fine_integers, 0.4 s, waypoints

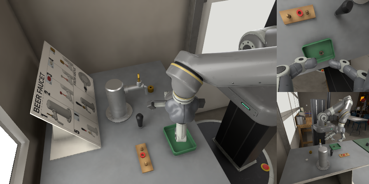R 383 22 104, -8 -14 -99, -43 -89 16, 27, tips 0 -26 158, 30 125 157, 0 24 160, -30 125 157. Camera 647 355 678, -25 -67 -70, -91 41 -6
38294,2200,10415,29058,-6750,-629,2675,0,-2607,15761,3034,12494,15671,0,2398,15996,-3034,12488,15660

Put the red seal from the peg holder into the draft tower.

47147,2464,10859,30614,1579,4,2721,0,-2634,15757,3034,12470,15694,0,2364,15987,-3034,12480,15669
